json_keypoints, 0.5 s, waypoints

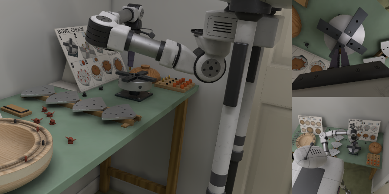R 636 -200 143, 1 1 -100, -71 71 0, 7. Base. Camera -36 1031 468, 41 -86 -32, -89 -45 8
{"arm": {"points": [634.8, -200.6, 263.0, 645.2, -209.2, 143.0, 626.3, -190.3, 143.0]}, "base": [0.0, 0.0, 0.000]}

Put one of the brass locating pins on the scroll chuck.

{"arm": {"points": [635.5, -202.9, 246.6, 643.5, -209.2, 126.6, 629.3, -195.1, 126.6]}, "base": [-0.1, 0.0, 0.000]}
